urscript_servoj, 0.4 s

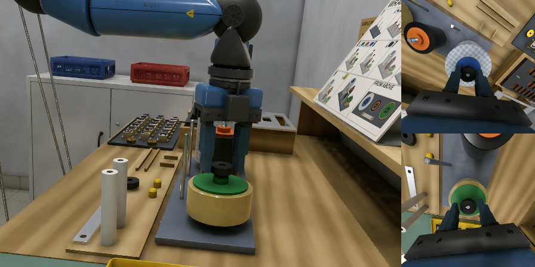R joints 8 17 74 0 -91 61, 536 -281 115, 0 0 -100, 93 36 0, 44. L joints -26 25 75 1 -100 44, 535 -4 189, -1 -1 -100, -32 95 -1, 34. Torso joints 843. Base. Camera 525 -860 303, -5 97 -24, 99 7 8
servoj([0.1411, 0.2997, 1.2838, -0.0027, -1.5832, 1.0651]) # right
rq_move(135) # right
servoj([-0.4457, 0.4348, 1.3093, 0.0097, -1.7455, 0.7738]) # left
rq_move(163) # left
set_torso([0.843])
set_base([0.000, 0.000, 0.0000])

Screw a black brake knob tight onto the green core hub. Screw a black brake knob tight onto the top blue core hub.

servoj([0.1395, 0.3040, 1.2766, -0.0074, -1.5836, 0.2276]) # right
servoj([-0.4498, 0.4413, 1.3009, -0.0005, -1.7466, -0.0700]) # left
rq_move(255) # left
set_base([0.000, 0.000, -0.0002])
